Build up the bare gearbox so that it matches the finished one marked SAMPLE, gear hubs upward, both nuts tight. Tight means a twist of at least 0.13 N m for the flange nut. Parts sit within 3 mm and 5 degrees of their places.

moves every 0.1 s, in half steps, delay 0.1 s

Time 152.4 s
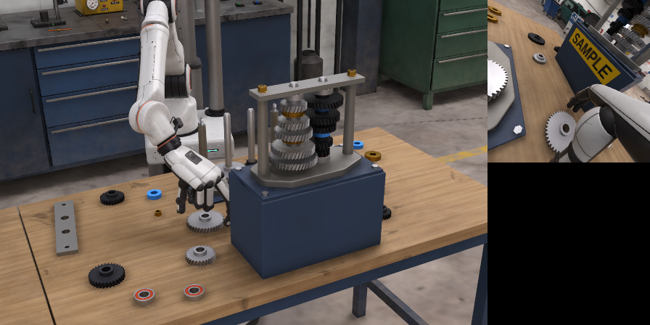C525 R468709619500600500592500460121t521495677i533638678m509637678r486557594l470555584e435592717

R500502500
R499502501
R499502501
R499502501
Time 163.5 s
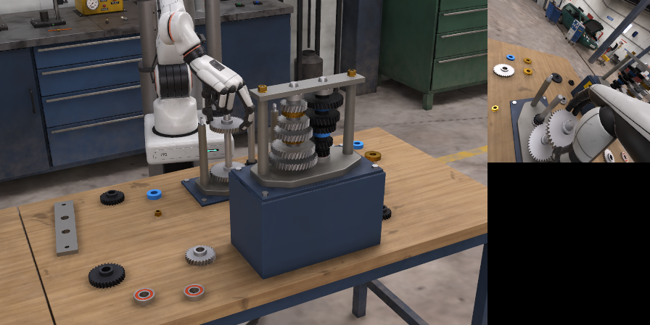C525 R482666673500600500592500460087t522513677i533622678m509622677r485561579l468560572e432576781

R497506500
R497506500
R497506500
R497506500
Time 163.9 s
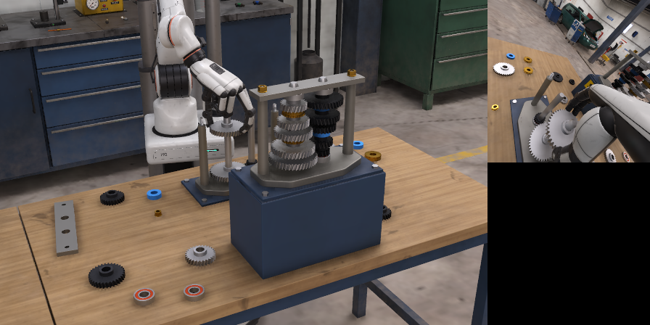C525 R482668673500600500592500460087t522513677i533622678m509622678r485561579l468560572e432576781

R497506500
R499506501
R500506500
R500506500
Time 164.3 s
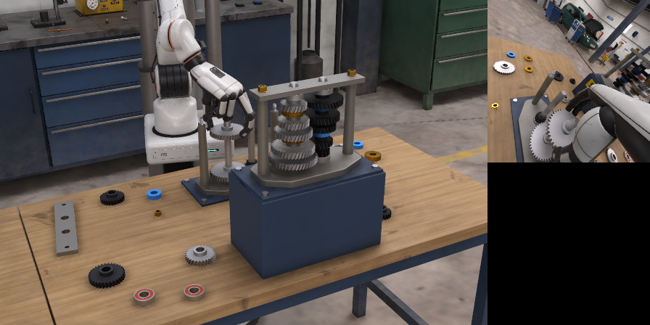C525 R482671673500600500592500460087t522513677i533622678m509622678r485561579l468560572e432576780

R499504501
R499504501
R499506501
R499506501
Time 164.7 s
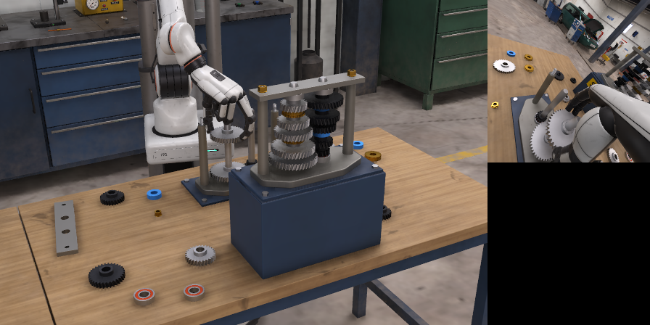C525 R482673673500600500592500460087t522513677i533622678m509622678r485561579l468560572e432576779

R499506501
R499504501
R499504501
R499504501
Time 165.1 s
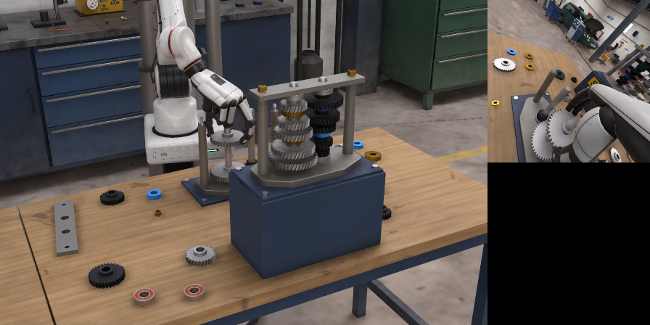C525 R482676673500600500592500460087t522513677i533622678m509622678r485561579l468560572e432576778

R499506501
R497506500
R497506500
R499504499
